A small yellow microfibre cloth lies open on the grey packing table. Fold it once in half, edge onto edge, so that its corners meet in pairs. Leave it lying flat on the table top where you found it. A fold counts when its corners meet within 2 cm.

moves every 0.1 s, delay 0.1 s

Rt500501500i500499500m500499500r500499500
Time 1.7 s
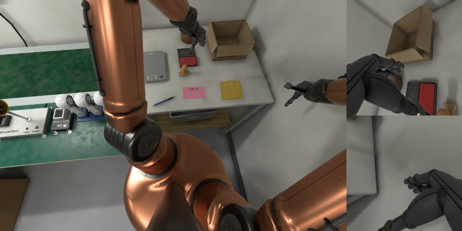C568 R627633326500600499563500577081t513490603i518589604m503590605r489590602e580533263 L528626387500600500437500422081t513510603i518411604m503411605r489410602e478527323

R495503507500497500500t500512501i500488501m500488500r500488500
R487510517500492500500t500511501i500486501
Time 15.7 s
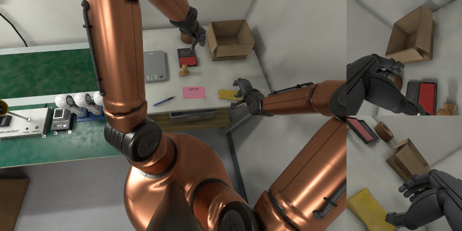C568 R579655346499596529497470596040t512513605i518566605m504566605r489566602e585550275 L528626387500600500437500422081t513510603i518411604m503411605r489410602e478527323

hold
hold
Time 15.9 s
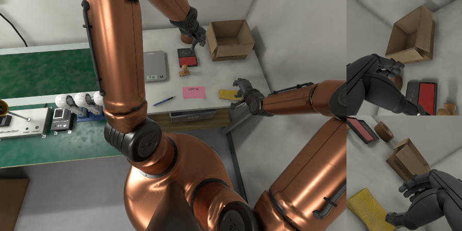C568 R579655346499596529497470596040t512513605i518566605m504566605r489566602e585550275 L528626387500600500437500422081t513510603i518411604m503411605r489410602e478527323

hold
hold
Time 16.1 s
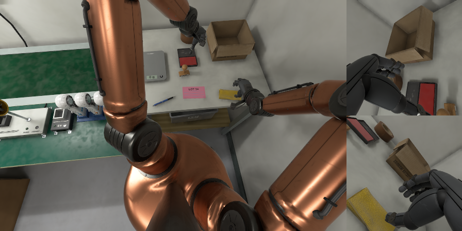C568 R579655346499596529497470596040t512513605i518566605m504566605r489566602e585550275 L528626387500600500437500422081t513510603i518411604m503411605r489410602e478527323

done
